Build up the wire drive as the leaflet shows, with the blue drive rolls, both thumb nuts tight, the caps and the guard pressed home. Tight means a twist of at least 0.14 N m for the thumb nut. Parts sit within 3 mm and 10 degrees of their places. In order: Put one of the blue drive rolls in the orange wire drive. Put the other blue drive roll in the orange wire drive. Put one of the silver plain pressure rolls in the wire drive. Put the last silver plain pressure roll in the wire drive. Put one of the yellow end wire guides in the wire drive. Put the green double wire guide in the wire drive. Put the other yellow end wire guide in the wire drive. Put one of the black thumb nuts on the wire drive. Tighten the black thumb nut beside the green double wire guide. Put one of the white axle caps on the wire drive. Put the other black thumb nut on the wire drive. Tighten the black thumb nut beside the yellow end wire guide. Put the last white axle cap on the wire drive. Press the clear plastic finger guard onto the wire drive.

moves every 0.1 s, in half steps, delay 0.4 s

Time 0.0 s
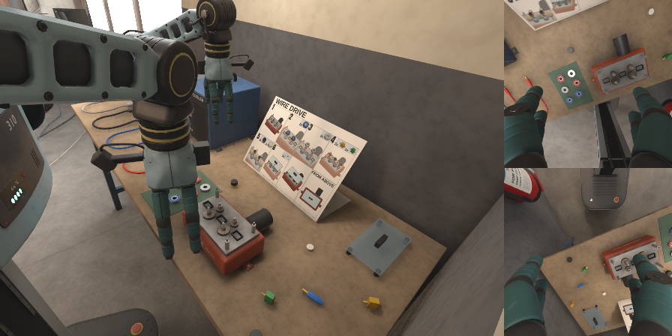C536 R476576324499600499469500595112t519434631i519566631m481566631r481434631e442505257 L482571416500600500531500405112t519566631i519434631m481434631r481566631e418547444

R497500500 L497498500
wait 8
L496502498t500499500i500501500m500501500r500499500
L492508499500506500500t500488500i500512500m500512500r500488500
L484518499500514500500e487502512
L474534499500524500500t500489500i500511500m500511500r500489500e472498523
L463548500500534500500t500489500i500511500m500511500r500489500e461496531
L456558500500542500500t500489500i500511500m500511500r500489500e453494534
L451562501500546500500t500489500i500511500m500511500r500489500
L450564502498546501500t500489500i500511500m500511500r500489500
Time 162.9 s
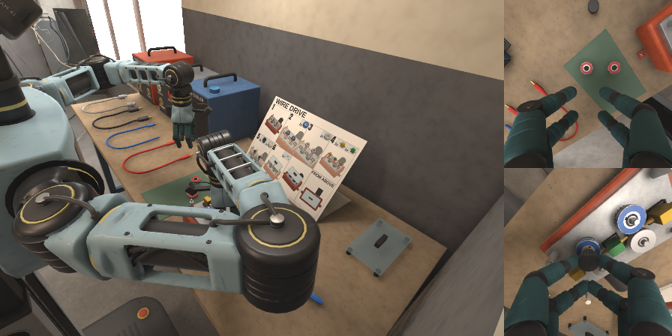C536 R494627370512599503495497600018t519484630i519518631m481505626r481495626e511563295 L451613442500600500503500400028t519522631i519478631m481479631r481522631e379568466

R499502491500526500500
R500502490500536500500
R499502488500544500500
R499502488500546500500
R497502490500546500500
R497502490500546500500e501494509
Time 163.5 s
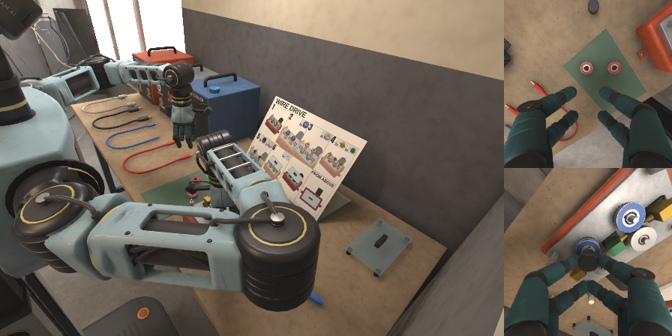C536 R494627369512599502504497600018t518484630i519518631m481505626r481495626e511563296 L451613442500600500503500400028t519522631i519478631m481479631r481522631e379568466

R496502491500548500500
R496502491499548498500
R496502491499548498500
R496502491500546500500
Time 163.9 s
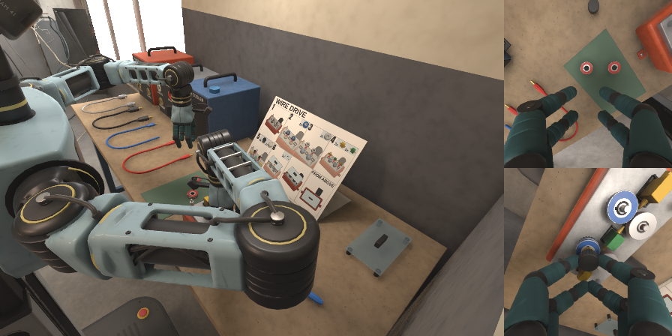C536 R494627368512599499526498597018t519484630i519518631m481505626r481495626e512563297 L451613442500600500503500400028t519522631i519478631m481479631r481522631e379568466

R496502491500546500500
R496502491500548500500
R496502491500548500500
R494502492500548500500
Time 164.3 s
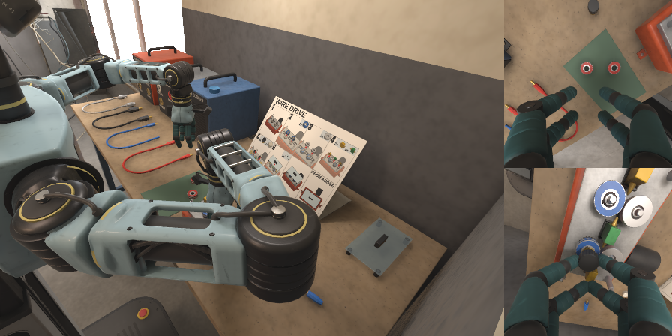C536 R493627367512599496550498586018t519484630i519518631m481505626r481495626e512562298 L451613442500600500502500400028t519522631i519478631m481479631r481522631e379568466

R494502492500548500500
R494502492499548498500
R495502494499548498500
R495502494499546498500
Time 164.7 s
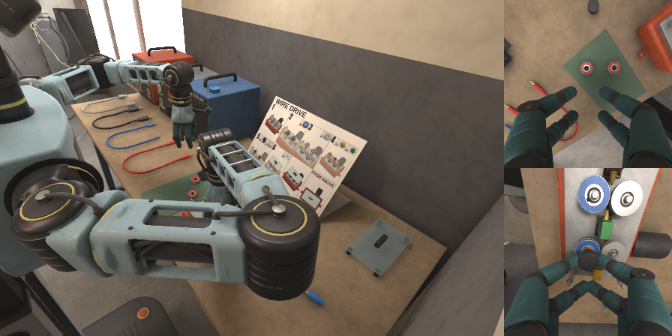C536 R493627366510599493573498568018t519484630i519518631m481505626r481495626e512563299 L451613442500600500503500400028t519522631i519478631m481479631r481522631e379568466

R494502495500546500500e501496504
R492502496500548500500
R492502496500548500500
R492502496499546498500
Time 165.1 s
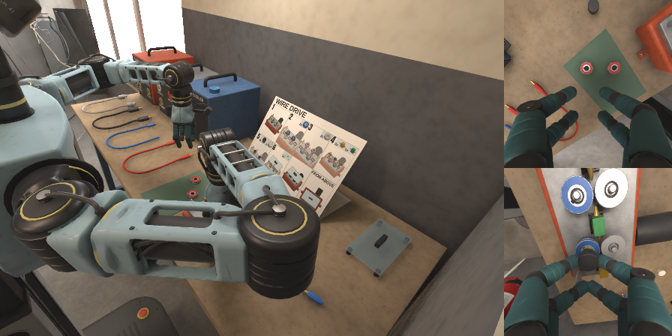C536 R492627365508599490587498550018t519483630i519518631m481505626r481495626e512563300 L451613442500600500503500400028t519522631i519478631m481479631r481522631e379568466

R494502495499540498500
R495502496500532500500
R496502495500522500500
hold
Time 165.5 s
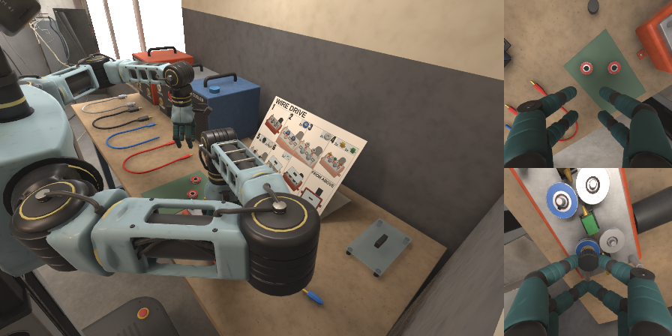C536 R491627365505599489597498526018t519483630i519518631m481505626r481495626e512562300 L451613442500600500502500400028t519522631i519478631m481479631r481522631e379568466

hold
hold
hold
R498504497499508498500
